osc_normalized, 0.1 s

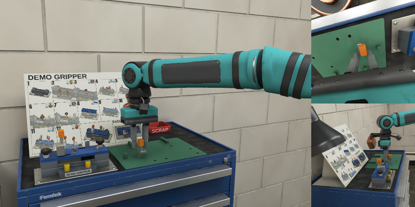R 559 149 42, 0 0 -100, 19 98 0, 25. Camera -133 594 323, 79 -58 -18, -59 -81 1

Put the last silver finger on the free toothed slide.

[0.001, 0.000, -0.005, 0.000, 0.000, 0.000, 0.54]
